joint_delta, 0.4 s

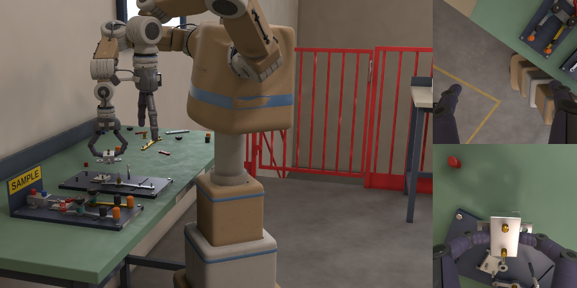R joints 98 28 -121 105 -62 -1 -5, 362 -232 920, 0 0 -100, -99 16 0, 33, tips 0 -25 130, 0 24 130. L joints 143 42 -127 117 -74 33 -112, 338 315 1152, 0 0 -100, 0 -100 0, 126, tips 0 75 146, 0 -74 147. Torso joints 588. Base. Camera 609 1573 1472, -32 -91 -27, -94 34 0

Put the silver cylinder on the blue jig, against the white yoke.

R510355435272564628003485t500505498i500491497 L500501500501500499500500 B500500500
